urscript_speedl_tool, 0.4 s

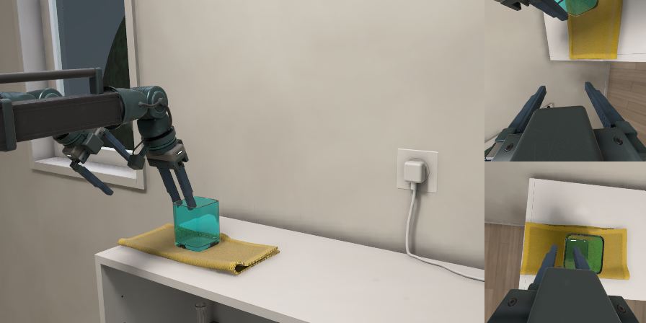R -135 313 1173, 23 93 30, 78 0 -62, 32. L -289 260 1241, 45 71 55, -44 71 -55, 80. Camera 1362, -1 19 98, 100 3 0

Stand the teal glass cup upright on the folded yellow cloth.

speedl(in_tool([0.027, -0.001, -0.082, 0.00, 0.68, 0.00]), a=5) # right
rq_move(153) # right
speedl(in_tool([0.000, 0.000, 0.000, 0.00, 0.00, 0.00]), a=5) # left
rq_move(0) # left
